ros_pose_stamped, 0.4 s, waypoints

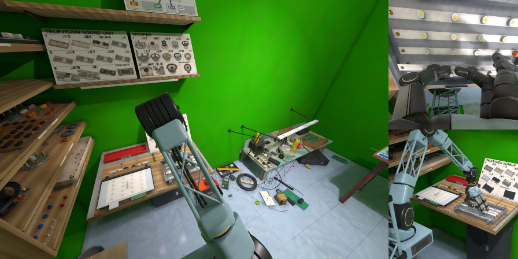R 699 -22 49, 0 -10 -99, 0 -99 10, 6, tips 0 -17 158, 30 95 177, 0 13 160, -30 94 176. Base. Camera 22 167 838, 77 -34 -54, -40 -91 0
pose: {position: {x: 0.6992, y: -0.0218, z: 0.0490}, orientation: {x: 0.999, y: 0.000, z: 0.000, w: 0.052}}
gripper: {position: 0.0062}
thumb: {thumb_x: 0.0000, thumb_y: -0.0167, thumb_z: 0.1582}
index: {index_x: 0.0303, index_y: 0.0945, index_z: 0.1766}
middle: {middle_x: 0.0000, middle_y: 0.0128, middle_z: 0.1605}
ring: {ring_x: -0.0303, ring_y: 0.0943, ring_z: 0.1759}
base: {forward: 0.0000, left: 0.0000, turn_left: 0.000}

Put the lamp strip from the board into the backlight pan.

pose: {position: {x: 0.6990, y: -0.0222, z: 0.0448}, orientation: {x: 0.999, y: 0.000, z: -0.002, w: 0.046}}
gripper: {position: 0.0000}
thumb: {thumb_x: 0.0000, thumb_y: -0.0097, thumb_z: 0.1542}
index: {index_x: 0.0303, index_y: 0.0941, index_z: 0.1768}
middle: {middle_x: 0.0000, middle_y: 0.0011, middle_z: 0.1537}
ring: {ring_x: -0.0303, ring_y: 0.0944, ring_z: 0.1758}
